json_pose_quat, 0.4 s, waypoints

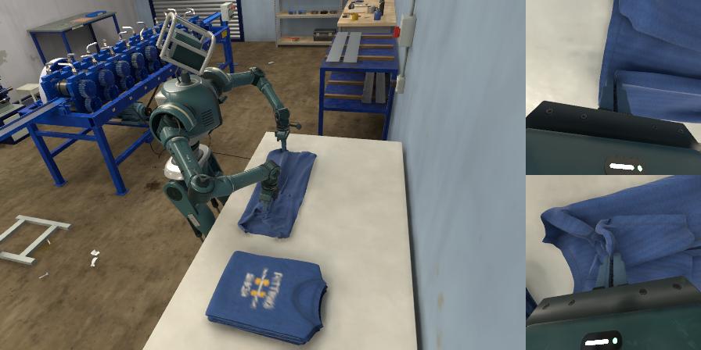R 406 -216 853, -18 -1 -98, 0 100 -1, 4. L 373 305 835, 1 -1 -100, -2 -100 1, 3. Base. Camera 751 -1270 1817, -25 77 -58, 96 26 -7
{"right": {"position": [0.406, -0.216, 0.853], "rotation": [0.091, -0.002, -0.996, 0.003], "gripper": 0.004}, "left": {"position": [0.373, 0.305, 0.835], "rotation": [0.004, 1.000, -0.010, 0.005], "gripper": 0.003}, "base": [0.000, 0.000, 0.000]}

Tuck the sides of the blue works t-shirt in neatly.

{"right": {"position": [0.406, -0.216, 0.846], "rotation": [0.090, -0.002, -0.996, 0.004], "gripper": 0.022}, "left": {"rotation": [0.004, 1.000, -0.009, 0.004], "gripper": 0.000}}
